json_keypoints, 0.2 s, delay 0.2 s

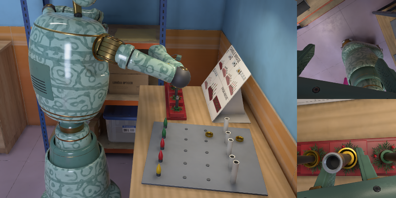R 486 -280 111, 40 -30 -87, -61 -79 0, 35. L 398 262 183, 0 0 -100, 0 -100 0, 110. Base. Camera -768 -1257 849, 65 60 -47, 69 -72 1
{"right": {"points": [438.4, -243.5, 215.2, 502.9, -258.2, 111.4, 469.2, -301.8, 111.2]}, "left": {"points": [398.6, 261.7, 303.2, 398.5, 196.7, 183.2, 398.5, 326.7, 183.2]}, "base": [0.0, 0.0, 0.000]}

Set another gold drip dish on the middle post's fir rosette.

{"right": {"points": [438.9, -243.6, 214.8, 507.9, -252.3, 110.9, 465.1, -307.7, 110.7]}, "left": {"points": [398.6, 261.6, 303.1, 398.5, 196.6, 183.1, 398.5, 326.6, 183.2]}}
